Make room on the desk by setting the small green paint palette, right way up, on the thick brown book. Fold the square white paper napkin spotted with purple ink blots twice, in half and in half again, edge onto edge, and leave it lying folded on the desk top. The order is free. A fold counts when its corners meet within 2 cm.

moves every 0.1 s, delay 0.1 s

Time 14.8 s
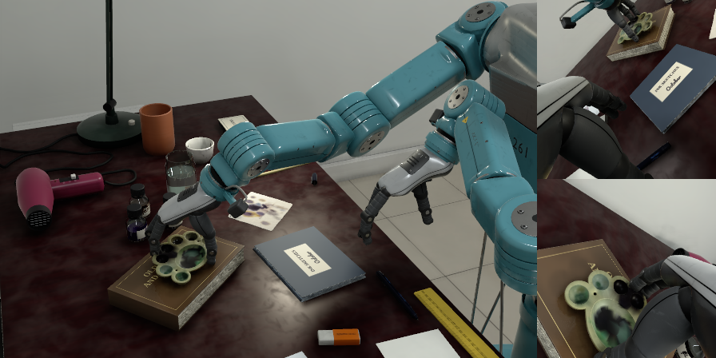C530 R467661467500600500401500513072t515503625i522592626m504589626e542624516 L554646467501600500593500536096t515512623i521394624m504394625e581611404

hold
Rt500510500i499493500
Rt500503500i500498500m500499500
Rt500499500i500501500m500501500
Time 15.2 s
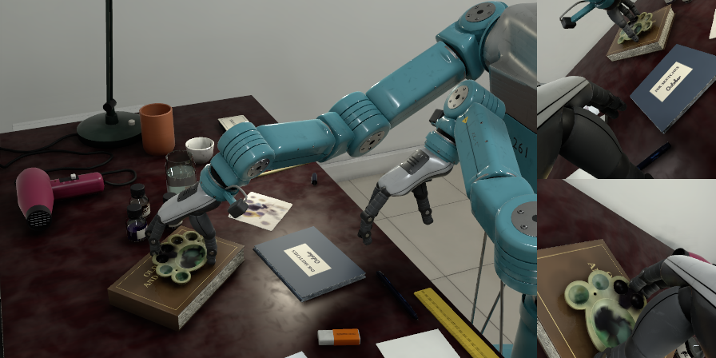C530 R467661467500600500401500513072t515503625i521592625m504589626e542624516 L554646467501600500593500536096t515512623i521394624m504394625e581611404

Rt500499500i500502500m500502500
Rt500499500i500502500m500503500
Rt500498500i500502500m500503500
Rt500494500i500506500m500509500
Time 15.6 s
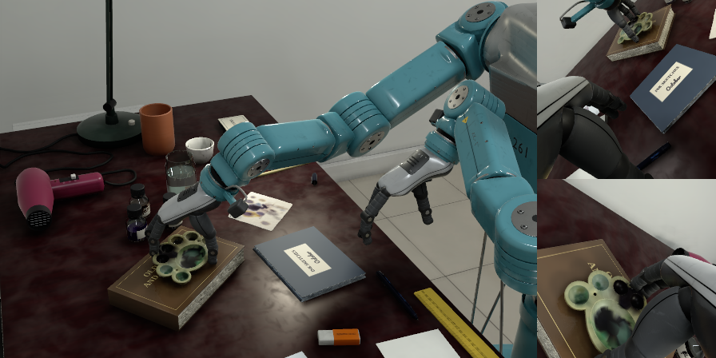C530 R467661467500600500401500513077t515501624i522594625m504591626e542624516 L554646467501600500593500536096t515512623i521394624m504394625e581611404

Rt500491500i500505501m500513500
Rt500494500i500504500m500513499
Ri500502500m501509499
Rm501501500
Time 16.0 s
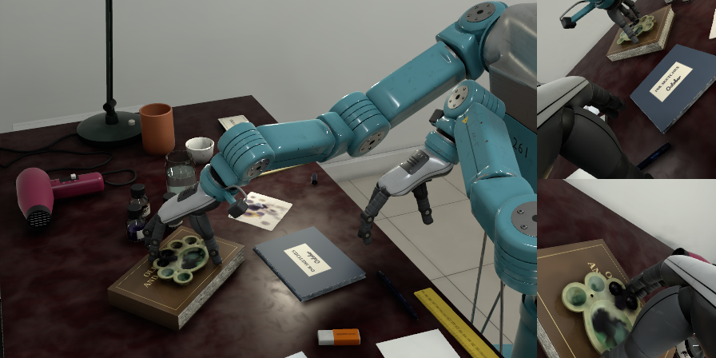C530 R467661467500600500401500513095t515492624i522601626m504604625e542624516 L554646467501600500593500536096t515512623i521394624m504394625e581611404

Rm500496500
R500498500
R500488500
R500477500
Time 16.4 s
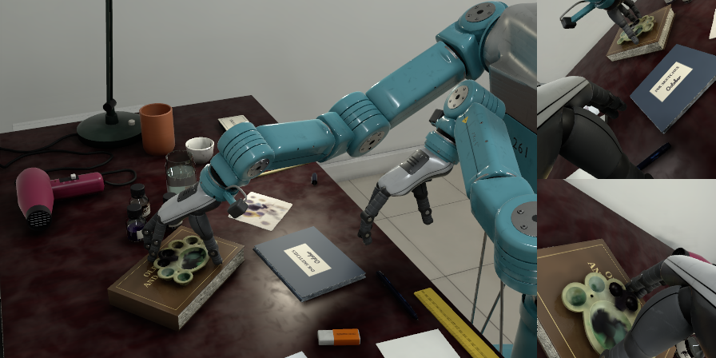C530 R467660467500600500401500513095t515492624i522602626m504603625e542623516 L554646467501600500593500536096t515512623i521394624m504394625e581611404

R500473500
R500476500
R500486500
hold
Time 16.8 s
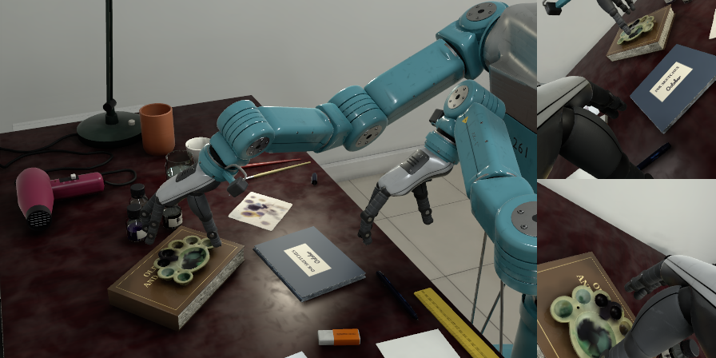C530 R467650467500600500401500513095t515492624i522602626m504602625e541620515 L554646467501600500593500536096t515512623i521394624m504394625e581611404

hold
hold
R500500501
R499498505499502500500
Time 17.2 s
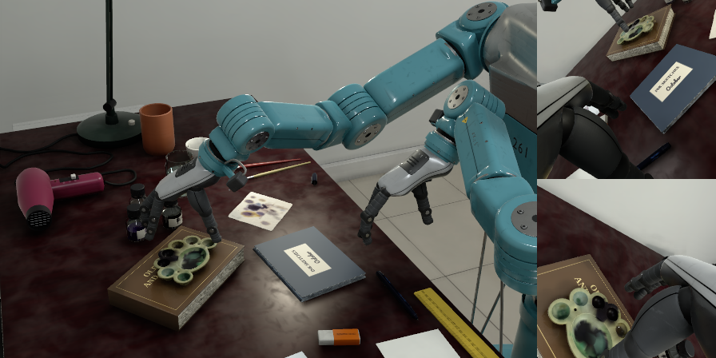C530 R467650467500600500401500513095t515492624i522602626m504602625e541620515 L554646467501600500593500536096t515512623i521394624m504394625e581611404

R497496511498504501500e495501513
R496494519497506502500e493503522
R498493526496507503500e493505529
R502492531496508503500e494507535
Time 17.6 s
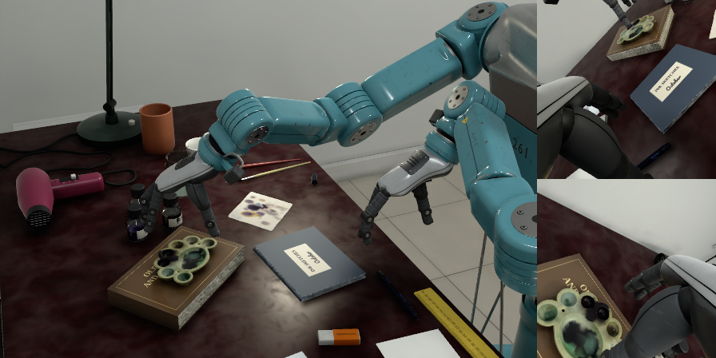C530 R466648473497600497402498520095t515492624i522602626m504602625e538621524 L554646467501600500593499536096t515512623i521394624m504394625e581610404

R506493536496509503500e494506541
R511497539497509502500e495506546
R518501540498509501500e498504549
R526505541499508500500e501502551
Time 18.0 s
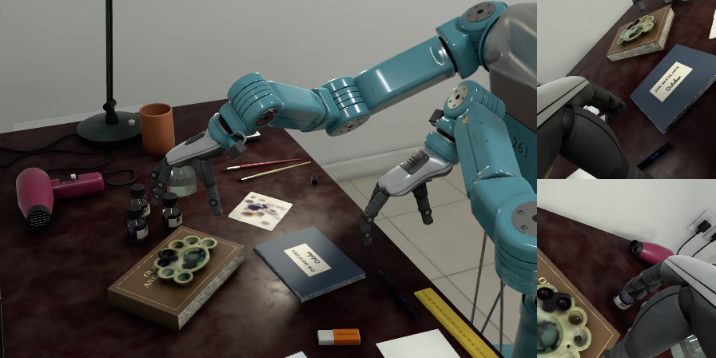C530 R469645488492599492405495532095t515492624i522602626m504602625e536624543 L554646467501600500593499536096t515512623i521394624m504394625e581611404

R532508541501507498500e504499551
R536511541502506497500e506497548
R537513539503506496500e508495545
R537513536504505496500e509493539
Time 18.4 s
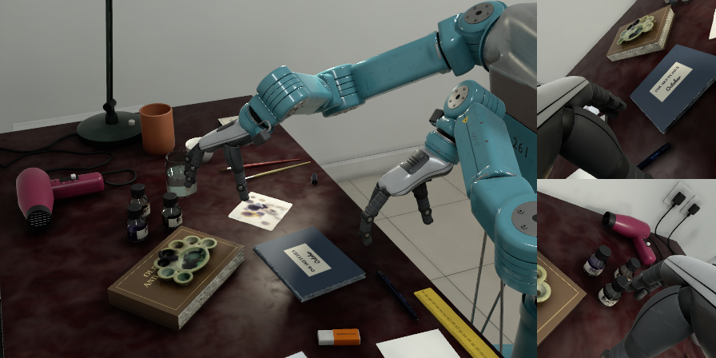C530 R483649505492600494409495541095t515492624i522602626m504602625e539623563 L554646467501600500593499536096t515512623i521394624m504394625e581611404

R534512532504504495500e508493532
R529509526504503496500e507494525
R521507518503503497500e505496516
R512504510502502497500e503497508
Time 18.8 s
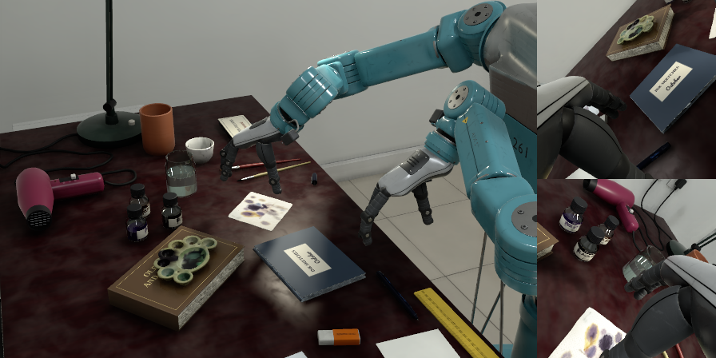C530 R496653517496600500411497546095t515492624i522602626m504602625e542621575 L554646467501600500593499536096t515512623i521394624m504394625e580611404

hold
hold
R500500500
hold
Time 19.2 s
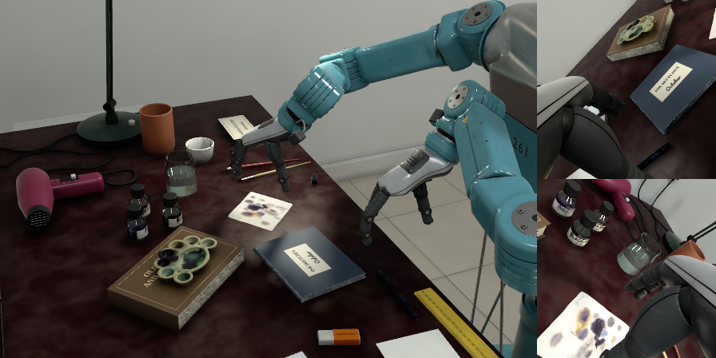C530 R498654519499600501412499547095t515492624i522602626m504602625e543621575 L554646467501600500593499536096t515512623i521394624m504394625e581610404

Ri499501499m500499500
R499508500t500504500i499497500m500494500
R499521500i500498500
R500527500t500504500m500495500
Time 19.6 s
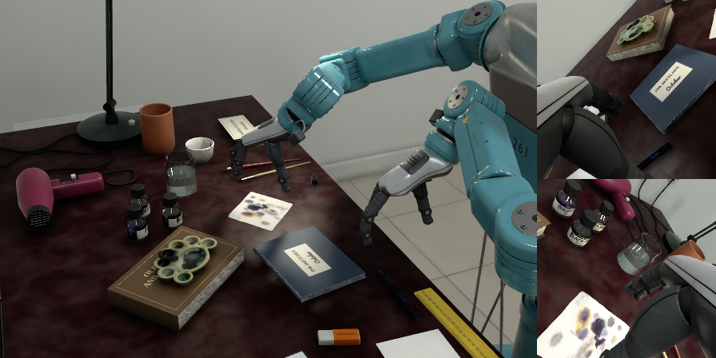C530 R498656519499600501412499547088t515495625i521597627m504599625e544622576 L554646467501600500593500536096t515512623i521394624m504394625e581610404

R500524500500499501500t500503499
R500518500t500502500i500504498
R500514500t501500500i500506498
R500511500t500507501i500503499m500497500
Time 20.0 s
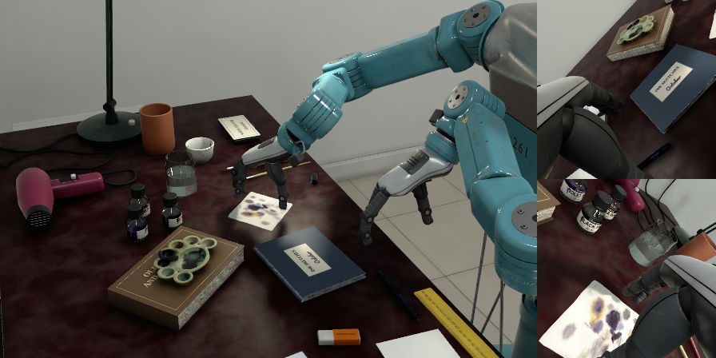C530 R498666519498600501411498546082t515498624i521595627m504596625e545625576 L554646467501600500593500536096t515512623i521394624m504394625e581610404

R500510500t500501500i500506498m500499500
R500507500t500499500i500504498
Ri500504498
hold
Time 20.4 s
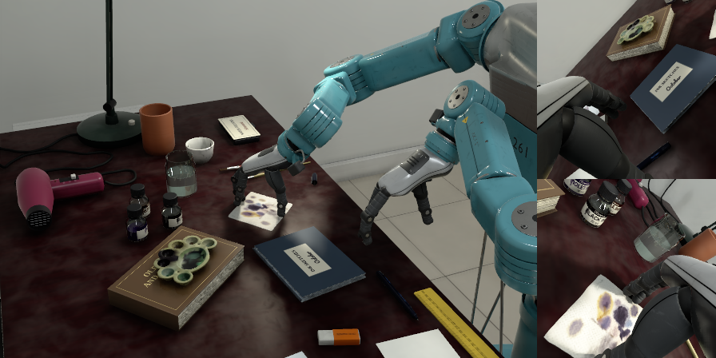C530 R498669519498600501411498546080t515500625i521596627m504594625e546626576 L554646467500600500593500536096t515512623i521394624m504394625e581610404

hold
Rt500502500i500501498m500497500
R501501500t500504500i501508498m500495500
hold
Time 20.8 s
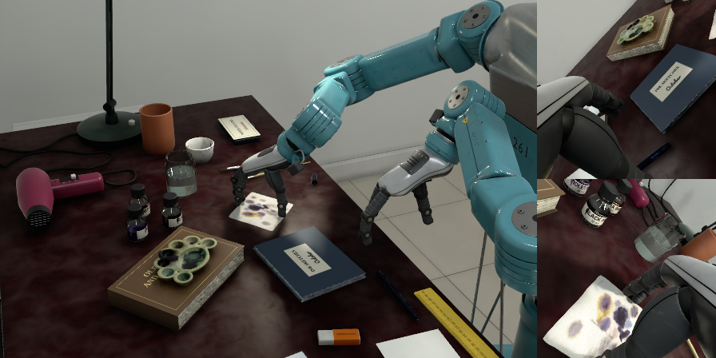C530 R498669519498600500411498546079t515500625i521596627m504593625e546626576 L554646467501600500593500536096t515512623i521394624m504394625e581611404

Rt500501500i500503499m500499500
Rt501507500i500493501m500498500
Rt501513501i500489502m500497500
Rt501513500i500491501m500496500
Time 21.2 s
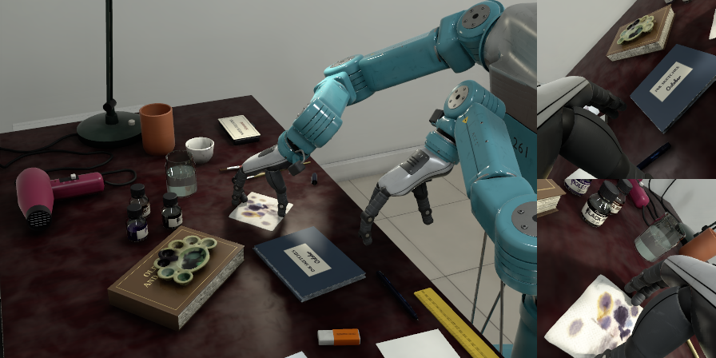C530 R498669519498600501411498546075t515503624i521597626m504589625e546626576 L554646467501600500593500536096t515512623i521394624m504394625e581610404

Rt500511500i500493500m500496500
Ri500495500m500496500
Rt500506499i500497499m500495500
Rt500503500m500496500
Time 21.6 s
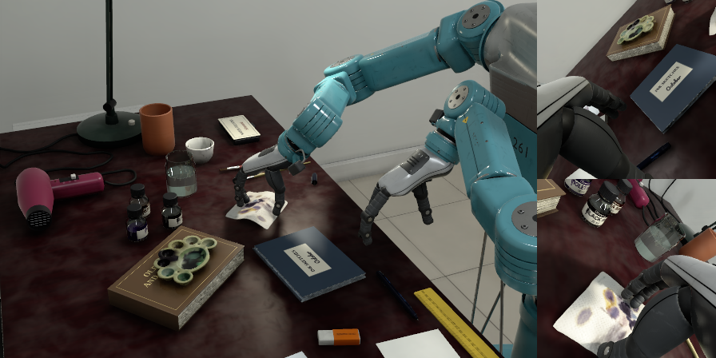C530 R498669519498600500411498546057t515514625i521588627m504584625e546626576 L554646467500600500593500536096t515512623i521394624m504394625e581610404

Ri500499499m500496500
Rt500501500i500498500m500496500
R499499501500501500500t500498500i500501500m500500501
R499496501500501499500t500491501i500505500m500508501
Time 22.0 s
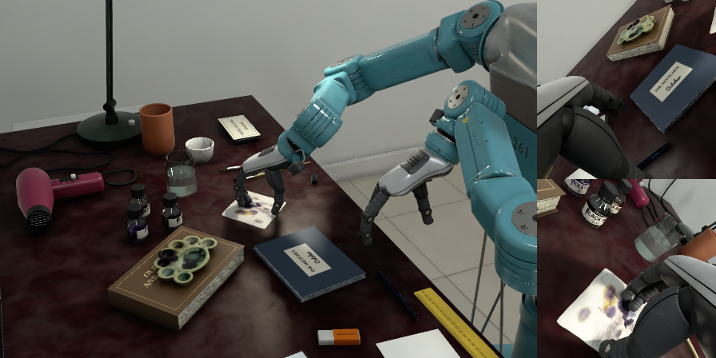C530 R498669519498600500411498546052t515516624i521586626m504579625e546626576 L554646467501600500593500536096t515512623i521394624m504394625e581611404

R498494501t500485500i500508499m500514500
R498493501500500499500t500486499i500507499m500513499
Rt500491499
R499498501500500499500i500502500
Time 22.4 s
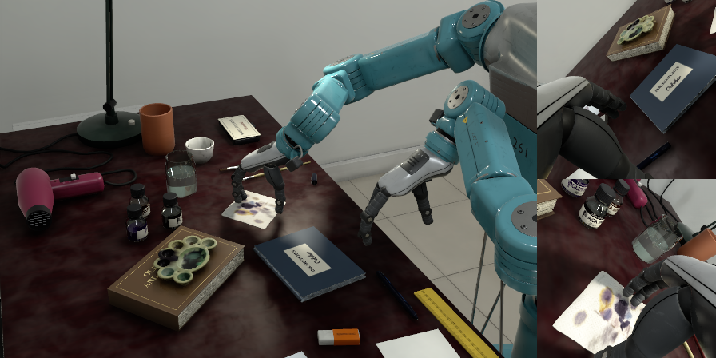C530 R498667519500600500412500547075t515503625i521593625m504592625e545625576 L554646467501600500593500536096t515512623i521394624m504394625e581610404

Rm500501500
hold
hold
R495503502499500500500
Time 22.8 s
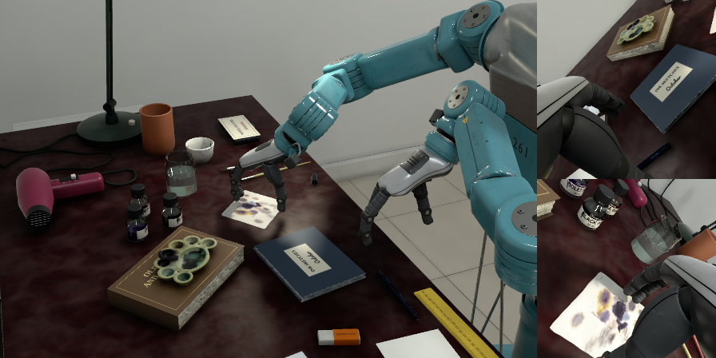C530 R497666520501600500412500547082t515498624i521595625m504595625e545625576 L554646467501600500593500536096t515512623i521394624m504394625e581610404

R491506504
R492507504
R497507502
R500505500
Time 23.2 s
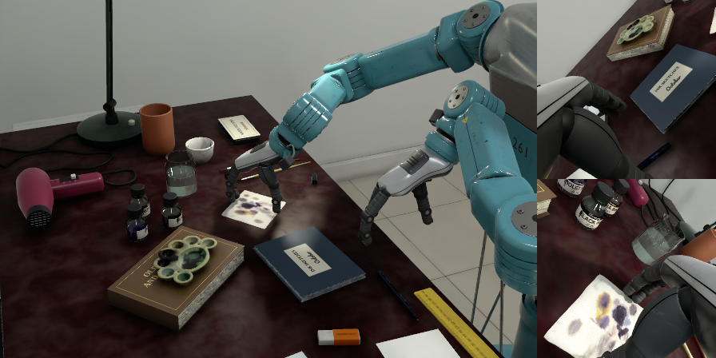C530 R495668521501600499412501547082t515498624i521595625m504595625e546625577 L554646467501600500593500536096t515512623i521394624m504394625e581610404

hold
hold
Rt500506500i500494500m500494500
hold
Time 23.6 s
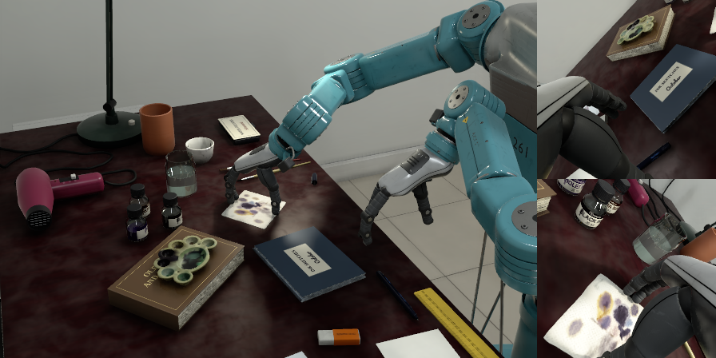C530 R495669521500600500412500547082t515498624i521595625m504595625e546626577 L554646467500600500593500536096t515512623i521394624m504394625e581610404

Rt500506500i500494500
Ri500498500m500499500
Rt500507500i500495500m500497500
Rt500511500i500493500m500495500
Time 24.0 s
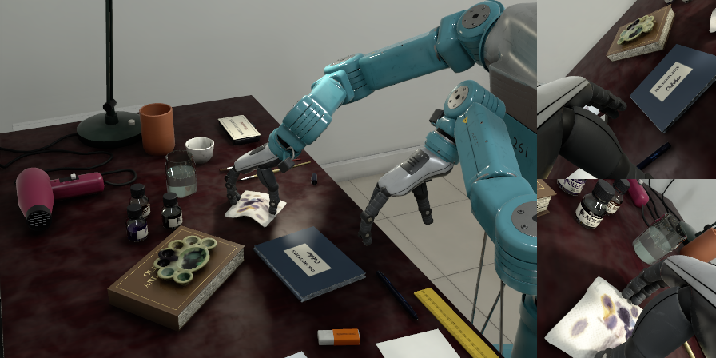C530 R495669521500600500412500547070t515505624i521588625m504591624e546626577 L554646467501600500593500536096t515512623i521394624m504394625e581610404

Rt501511500i500492500m500494501
Rm500494501
Ri500496500m500495501
Rt500501500m500495500
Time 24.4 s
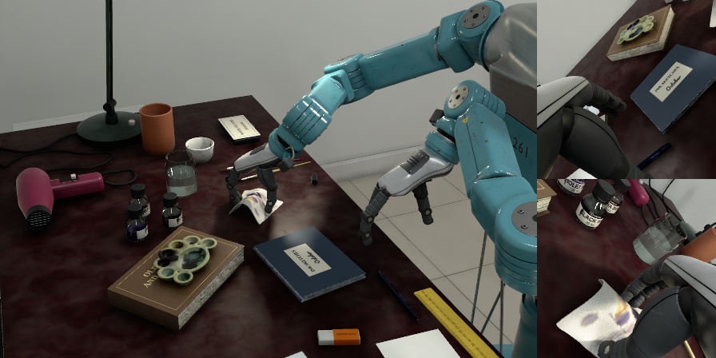C530 R495669521500600500412500547052t516516624i521580625m504585625e546626577 L554646467501600500593500536096t515512623i521394624m504394625e581610404

hold
Ri500499500m500497500
hold
Rm500498500
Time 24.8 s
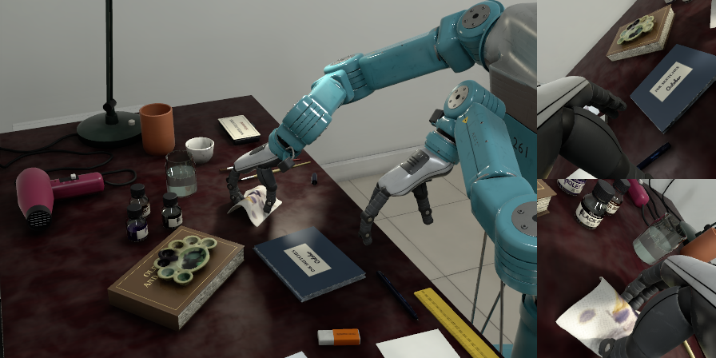C530 R495669521500600500412500547048t516516624i521578625m504581625e546626577 L554646467501600500593500536096t515512623i521394624m504394625e581610404

Ri500499500
Rt500502500i500498500m500498500
R500500500t500506499i500495499m500497500
R500499500t500509499i500493499m500496500
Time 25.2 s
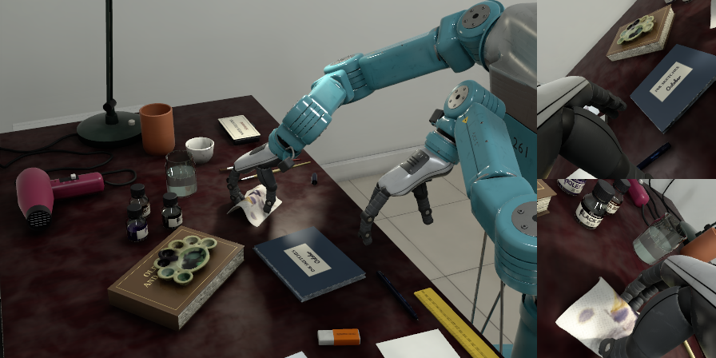C530 R495669521500600499412501547046t516517624i521577625m504580625e546626577 L554646467501600500593500536096t515512623i521394624m504394625e581610404

Rt500509499i500494500m500495500
R500498499t500507499i500495500m500496500
R500498499t500506500i500495500m500496500
R500498500t500505500i500495500m500496500
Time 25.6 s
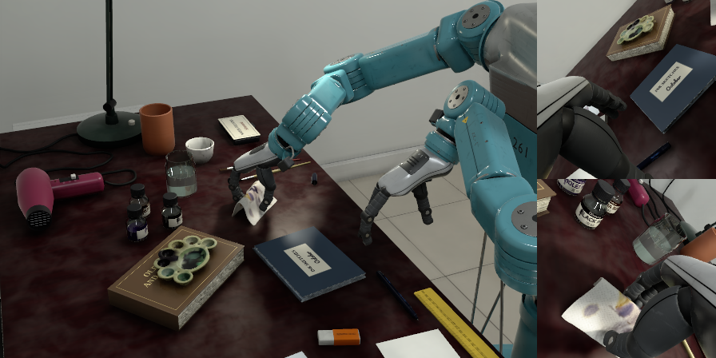C530 R495668521501600499412501547030t516527623i521569625m504574625e546625576 L554646467501600500593500536096t515512623i521394624m504394625e581610404

R500498500t500504500m500496500
Rt500505499i500496499m500495500
Rt500505499i500496499m500495500
R500500500i500496499
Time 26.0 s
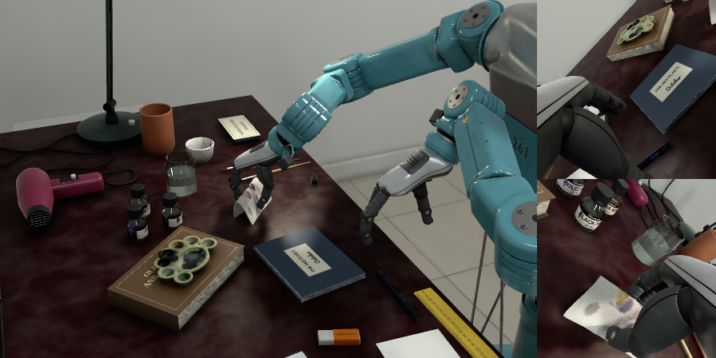C530 R495667521501600499412501547018t516533623i521564624m504569625e546625576 L554646467501600500593500536096t515512623i521394624m504394625e581610404

Rt500503500i500497500m500497500
R500499500i500497500
Rt500503500i500497500m500497500
Rt500503499
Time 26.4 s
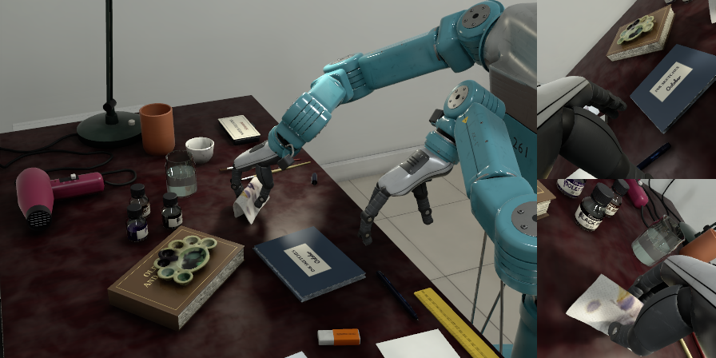C530 R495667521501600499412501547011t516537622i521560624m504565625e546625576 L554646467501600500593500536096t515512623i521394624m504394625e581610404

Rt500503499i500497499m500497499
Rt500503499m500497499
Ri500498500
Rm500499500
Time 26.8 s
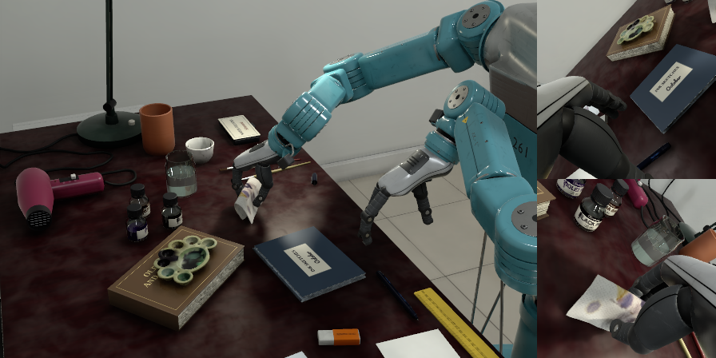C530 R495667521501600499412501547004t516540621i521557623m504561624e546625576 L554646467501600500593500536096t515512623i521394624m504394625e581610404

hold
Rt500501500i500499500m500499500
hold
R500498500t499495502i500504501m500503501e498496502
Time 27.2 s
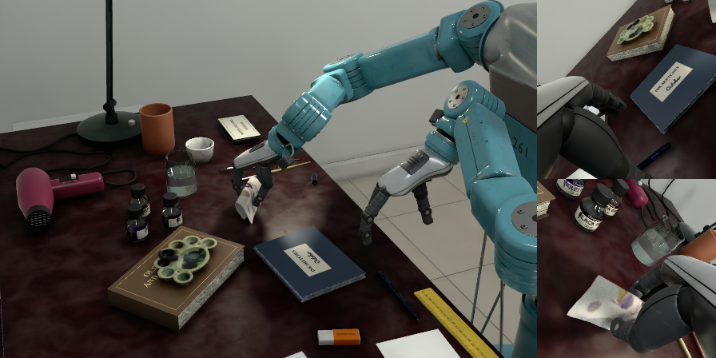C530 R495667521501600499412501547002t516541621i521556624m504560624e546625576 L554646467501600500593500536096t515512623i521394624m504394625e581610404

R500496500t499486502i500511501m500509501
R500495500t499482502i500515501m500511501
R500495500i500512501m500508501
R500495500t500492501
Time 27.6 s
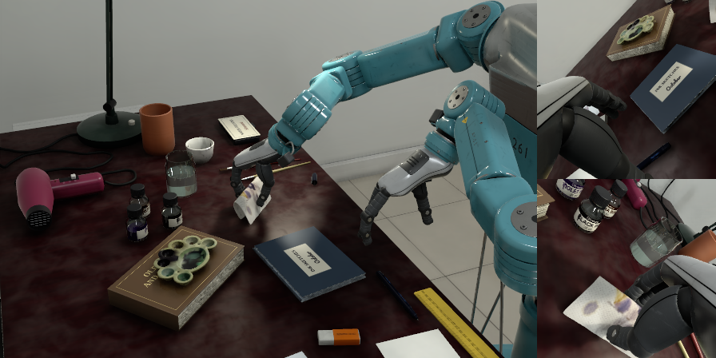C530 R495666521501600499412501547028t515526624i521568625m504570625e545624577 L554646467501600500593500536096t515512623i521394624m504394625e580611404

R500495500
R500495500
R500496500
R500496500
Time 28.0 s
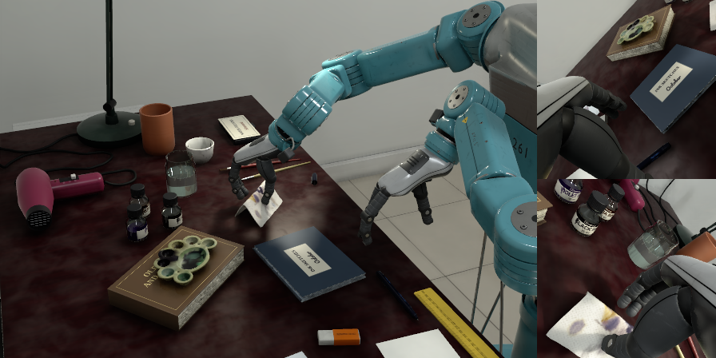C530 R495664521501600499412501547036t515521624i521572625m504572626e544623577 L554646467501600500593500536096t515512623i521394624m504394625e580611404

R500496500
R500497500
hold
hold
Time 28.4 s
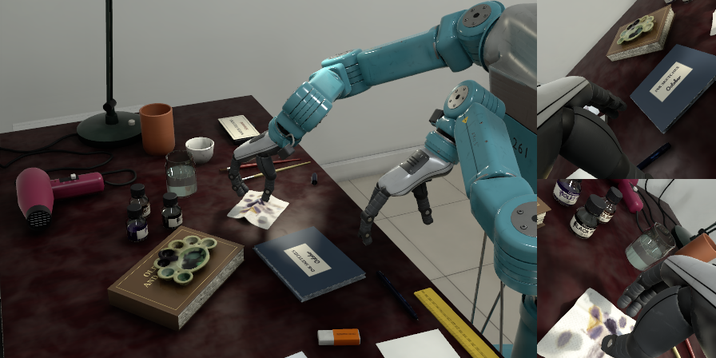C530 R495662521501600499412501547036t515521625i521572625m504572626e544623577 L554646467501600500593500536096t515512623i521394624m504394625e580611404

hold
R501501500t500495500i500505500m500506500
R502502499t500489500i500511500m500512500
R502503499t500485500i500515500m500516500
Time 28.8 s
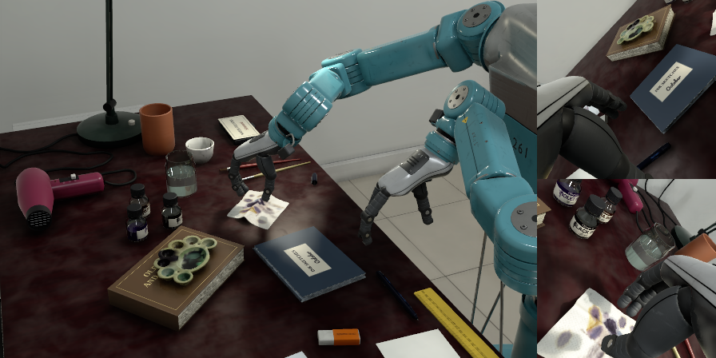C530 R495663521501600499412501547042t515518625i521575625m504575626e544623577 L554646467501600500593500536096t515512623i521394624m504394625e580611404

R502504499t500485500i500515500m500515500
R502504499
R502503499
R502503500500499500500
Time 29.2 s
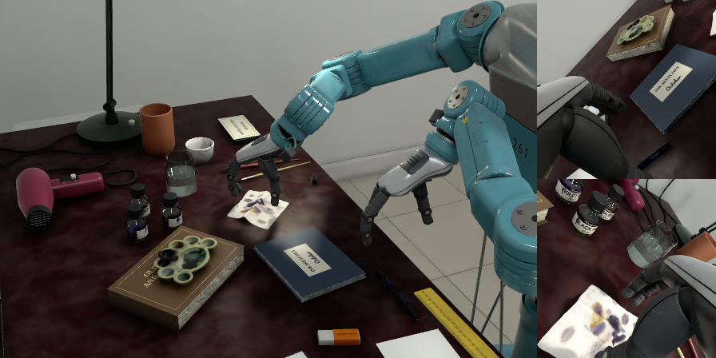C530 R496664520501600499412501547073t515503625i521591626m504591626e545623577 L554646467501600500593500536096t515512623i521394624m504394625e580611404

R502503500
R502503500
R502504499
R501504499
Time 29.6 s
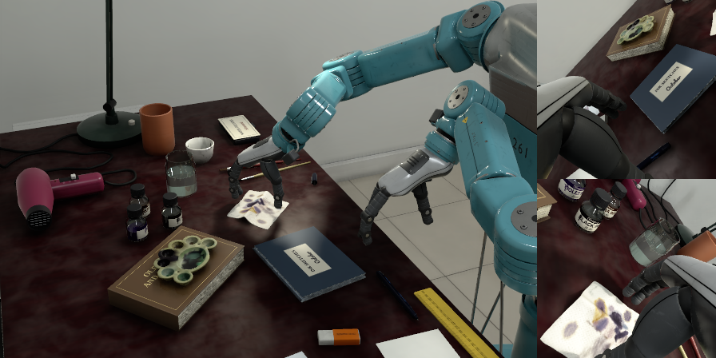C530 R497665520501600500411501546076t515501625i521592625m504593626e545624577 L554646467501600500593500536096t515512623i521394624m504394625e580611404

R500505499
R500505500
R501505500
R500505501
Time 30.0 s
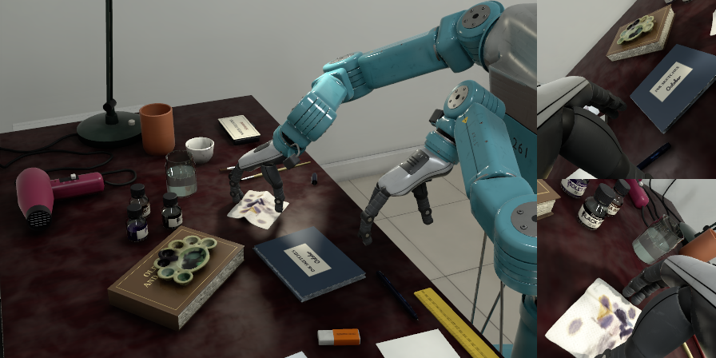C530 R497667520501600499411501546076t515501625i521592625m504593626e546625577 L554646467501600500593500536096t515512623i521394624m504394625e580611404

R500505500
R500504500
hold
hold
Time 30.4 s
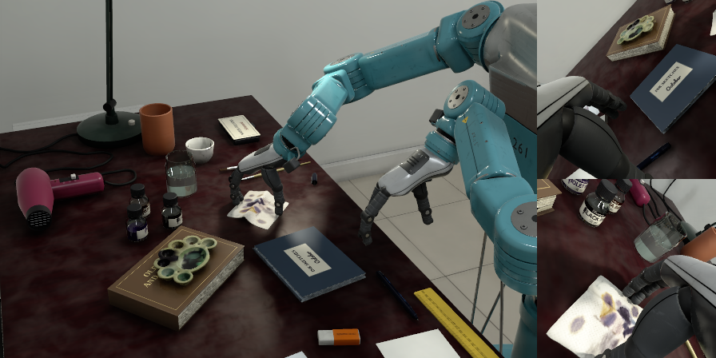C530 R497669520500600500411500546076t515501625i521592625m504593625e546625577 L554646467500600500593500536096t515512623i521394624m504394625e580611404

Rt500505500i500495500m500495500
Rt500510500i500489500m500489500
Rt500511500i500488500m500488500
Rt500510500i500488500m500488500
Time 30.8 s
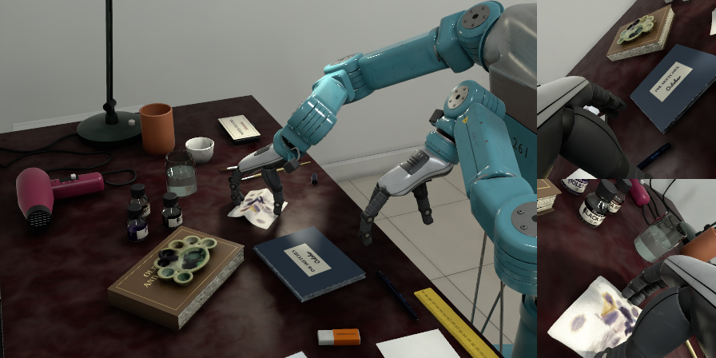C530 R497669520500600500411500546063t515508625i521584625m504586625e546626577 L554646467501600500593500536096t515512623i521394624m504394625e580611404

Rt500510500i500488500m500488500
Rt500509500i500488500m500488500
Rt500509500i500487500m500488500
Rt500510500i500487500m500488500
